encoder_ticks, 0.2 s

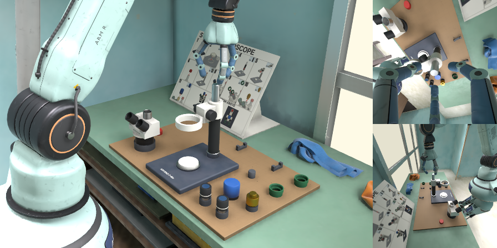R joints -35 22 85 -4 72 71, 414 290 286, -7 -3 -100, 82 -57 -4, 62, tips 0 -39 147, 34 19 146, -34 19 147. Torso joints 280. Base. Camera 40 -801 701, 23 87 -44, 97 -25 1
1649,2300,3010,2007,2862,2852,62,0,-39,147,34,19,146,-34,19,147,280,0,0,2048

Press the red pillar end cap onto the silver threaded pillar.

1605,2292,2997,2004,2878,2884,53,0,-35,146,29,16,145,-28,16,145,280,0,0,2048
